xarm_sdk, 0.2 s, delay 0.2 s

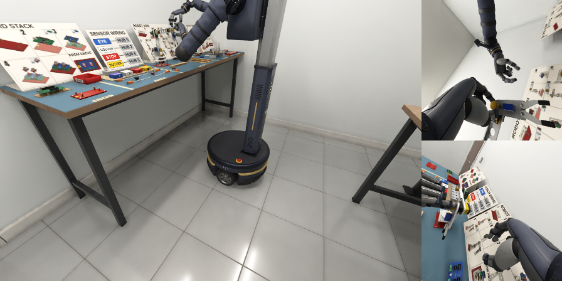R 700 -161 1103, 15 21 -97, 56 79 26, 34, tips 15 23 124, 23 71 125, 6 71 125, -10 40 66, -21 39 60. L 613 -26 1080, 100 1 -1, -1 60 -80, 5, tips 16 -33 124, 16 -62 125, 6 -44 72, -10 -40 64, -21 -39 58. Base. Camera -369 1203 1127, 39 -74 -55, -88 -48 2
right.set_servo_cartesian([699.9, -161.2, 1103.4, 165.2, 0.0, 144.8])
right.set_gripper_position(297)
right.move_thumb(14.6, 22.7, 124.2)
right.move_index(23.5, 71.1, 125.1)
right.move_middle(6.4, 71.3, 124.9)
right.move_ring(-9.6, 40.1, 65.9)
right.move_little(-21.5, 39.4, 59.8)
left.set_servo_cartesian([612.7, -25.6, 1080.3, -90.6, 37.2, -89.9])
left.set_gripper_position(43)
left.move_thumb(16.3, -33.0, 124.1)
left.move_index(15.6, -61.9, 124.8)
left.move_middle(6.1, -43.8, 72.0)
left.move_ring(-9.7, -40.1, 63.8)
left.move_little(-21.0, -39.5, 57.7)
base.move(0.0, 0.0, 0.0)

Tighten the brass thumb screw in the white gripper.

right.set_servo_cartesian([699.7, -161.1, 1102.7, 165.2, 0.0, 144.8])
right.move_thumb(14.6, 22.8, 124.2)
right.move_index(23.5, 70.4, 125.1)
right.move_ring(-9.6, 40.2, 66.4)
right.move_little(-21.3, 39.4, 59.9)
left.set_servo_cartesian([612.1, -27.2, 1081.5, -90.6, 83.4, -90.6])
left.set_gripper_position(0)
left.move_thumb(13.7, -48.2, 119.1)
left.move_index(17.4, -49.0, 120.8)
left.move_middle(6.2, -43.8, 67.7)
left.move_ring(-9.7, -40.0, 59.5)
left.move_little(-20.8, -39.7, 54.3)
base.move(0.0, 0.1, 0.0)
